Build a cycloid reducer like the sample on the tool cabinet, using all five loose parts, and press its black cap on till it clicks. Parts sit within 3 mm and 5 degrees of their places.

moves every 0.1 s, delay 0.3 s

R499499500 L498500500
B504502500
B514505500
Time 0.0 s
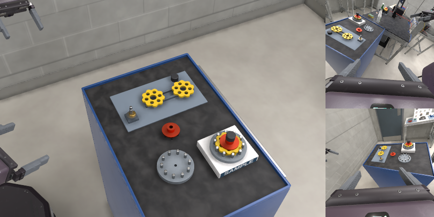C550 R425684375550547573575518437110e330693302 L391698493550554432433475430110e286689554

R500500501 B526510500
B537515500
B543518500
B545518500
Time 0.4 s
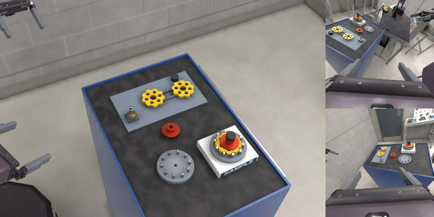C550 R427683377550546573575518437110e332693303 L393698495550554432433475430110e288689556

B542516500
B534513500
B523509500
B511504500
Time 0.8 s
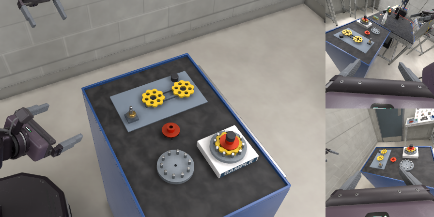C550 R444684393550547573575518437110e347693316 L410699510550554432433474430110e302689569

hold
hold
L497500499
hold
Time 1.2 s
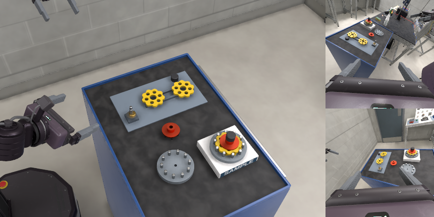C550 R451684398550547573575518437110e355694324 L418698516550554432433474431110e312690577

hold
hold
hold
hold
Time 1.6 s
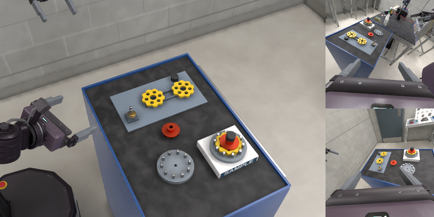C550 R450684397550547573575518437110e355693324 L416698515550554432433475430110e311689576

hold
R507506510
R518512521499499499500
R524517529498499499500
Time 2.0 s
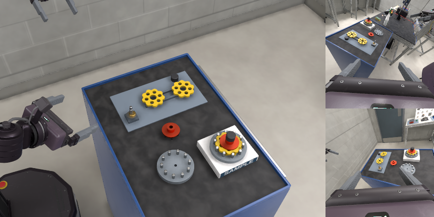C550 R450683398550547573575518437110e355693324 L417698515550554432433475430110e311689576

R527521533497499499500
R528522535
R528522534498499499500
R527523534498499499500
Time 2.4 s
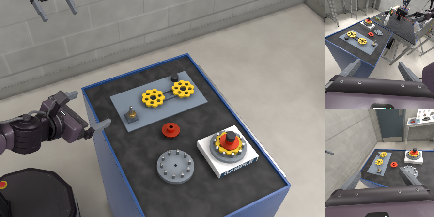C550 R459690408549548573576516438110e363690323 L417699515550554432433475430110e311689576

R527524534498499499500
R527525534498499498500
R527525533498499498500
R527525533497499499500
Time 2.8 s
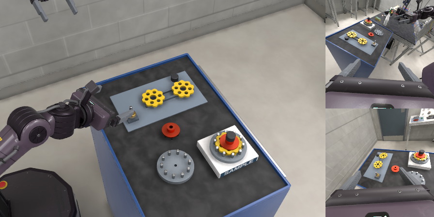C550 R472700423548550572578514439110e382685324 L417698515550554432433475430110e311689576

R527525533497499499500
R527525533498499498500
R527525533498499498500e538504525
R527526533498499499500e537503529
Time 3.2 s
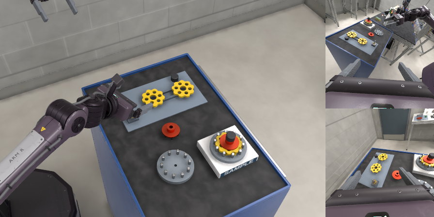C550 R485712439547552571579510440110e401685330 L417698515550554432433475430110e311689576

R527525533498500499500e535505532
R526526533498499499500
R526526533498499498500
R526526533497499498500
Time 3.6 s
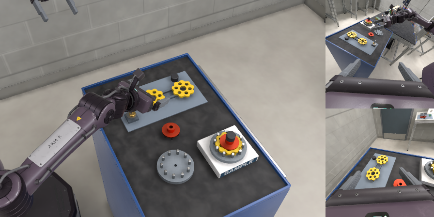C550 R497724454546554571581507441110e418687342 L417698515550554432433475430110e312689576

R526526533
R525526533498499499500
R524526531498499499500
R521522527498499498500
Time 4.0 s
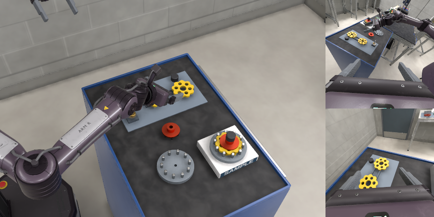C550 R509736469546555569582504443110e431691357 L417698515550554432433475430110e312690576

R517519523
R512513516499500499500
R508507509
R504502503
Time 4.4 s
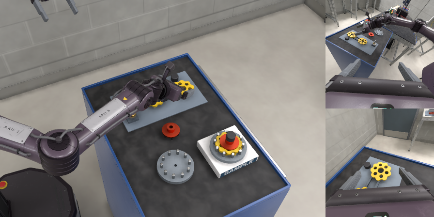C550 R519747483545557569583501444110e439695375 L417698516550554432433475430110e312690576

hold
hold
hold
hold
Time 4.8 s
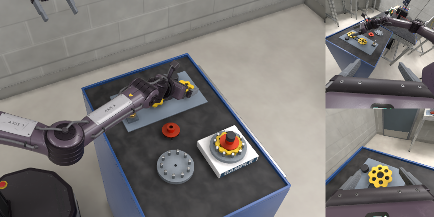C550 R522750487546557568583500444110e441697383 L417698515550554432433475430110e312690576

hold
R498498498
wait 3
R503506504500500500490
R505512508
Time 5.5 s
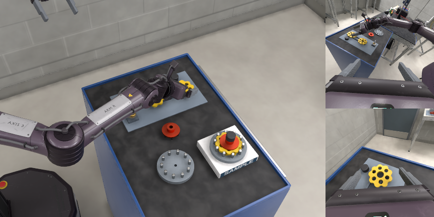C550 R522750487546557568583500444110e441697383 L417698515550554432433475430110e312690576

R504513508
R503510505
R502507502
R500505500
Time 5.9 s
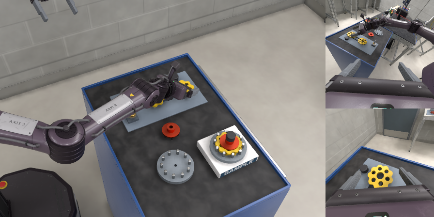C550 R523753489546557568583500444110e441698386 L417698515550554432433475430110e312690576

R499503499
hold
hold
R499499499500500500475
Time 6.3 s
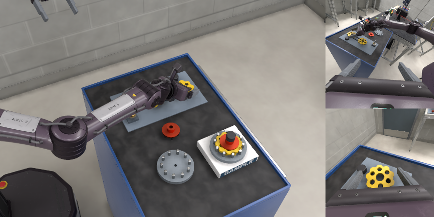C550 R525757491546557568583500444100e441700390 L417698516550554432433475430110e312690576

hold
hold
hold
hold
hold
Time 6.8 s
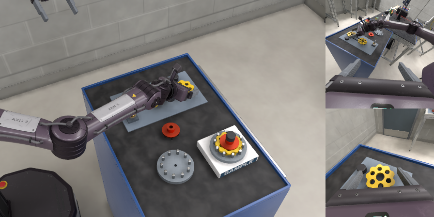C550 R525757491546557568583500444098e441700390 L417698515550554432433475430110e312690576

R499497498
R499488498
R499479499500500500490
R499478499
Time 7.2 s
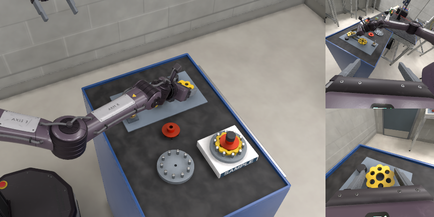C550 R525757491546557568583500444083e441700390 L417698515550554432433475430110e312690576

R499483499
R499490499
hold
hold
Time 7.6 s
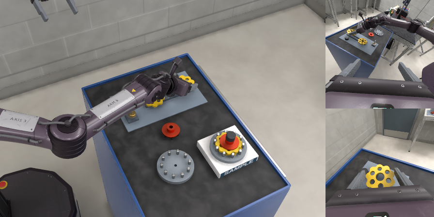C550 R525750491546558568583500444083e442697389 L417698515550554432433475430110e312690576

hold
hold
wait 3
R498499499
hold
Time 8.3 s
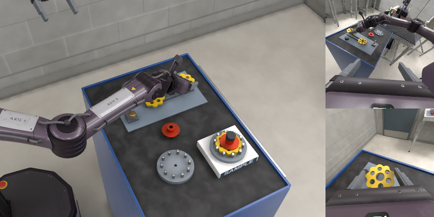C550 R525748491546558568583500444083e442696388 L417698515550554432433475430110e312690576

hold
R499499498
R499499496500501500500
R496496485500504500500
R494494471500508500500
R492493458500511500500
R490493451500513500500e488496460
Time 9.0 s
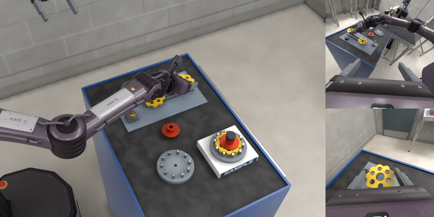C550 R524748490546558567582500443083e442696388 L417698516550554432433474430110e312690576

R490493449500514500500e486493461
R490495449500514500500
R490497450500514500500
R490498449500514500500
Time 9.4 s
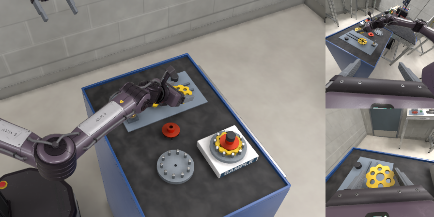C550 R521745471558558558571500429083e438695372 L417698515550554432433475430110e312690576

R489499449500514500500
R489499448500514500500
R489500449500514500500
R489501449500515500500
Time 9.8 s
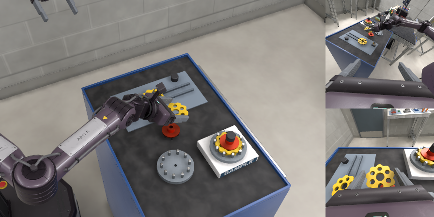C550 R517744448569558544554500416083e429693355 L417698515550554432433474430110e311689576

R489502450500515500500
R489503451500514500500
R490504457500512500500
R492503465500509500500
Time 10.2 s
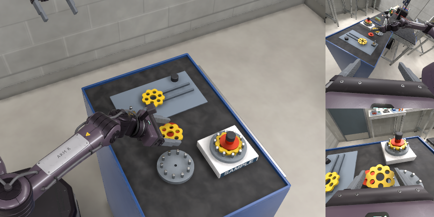C550 R512745425577557527533500406083e419692343 L417698515550554432433475430110e311689576

R494502475500507500500
R496502485500505500500
R498501493
hold
